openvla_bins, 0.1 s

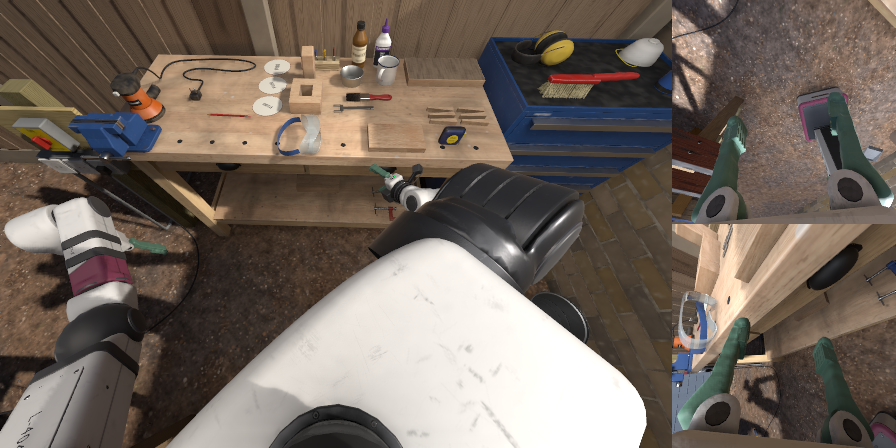R 148 -155 771, -38 -46 81, 46 66 59, 80. L -505 102 578, 0 44 90, 73 -61 30, 100. Camera 1483, 0 -44 -90

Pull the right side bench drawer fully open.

131 129 129 136 126 139 189 128 128 128 128 128 128 255
